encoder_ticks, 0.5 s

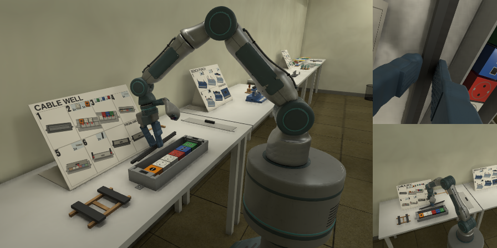R joints -33 36 97 4 62 -79, 448 290 43, -26 -9 -96, -91 -32 27, 18. Torso joints 26. Base. Camera -299 871 469, 67 -66 -34, -70 -71 0
1672,2454,3153,2094,2759,1151,18,26,0,0,2048

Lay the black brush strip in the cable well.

1672,2401,3156,2106,2811,1187,9,26,0,0,2048
